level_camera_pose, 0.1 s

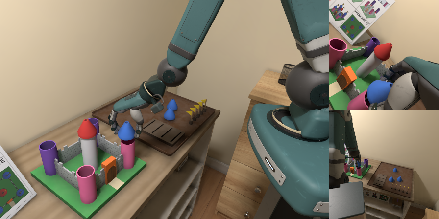R -79 407 541, -1 100 -1, -97 -1 26, 47, tips 15 13 125, 21 75 126, 4 75 125. Base. Camera 557, 4 51 86, 100 -9 0
R480602385499600499403499526047t500500500i500500500m500500500 B500500500

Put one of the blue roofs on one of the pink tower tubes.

R481604385499600498404500527032t501506499i500496500m500499500
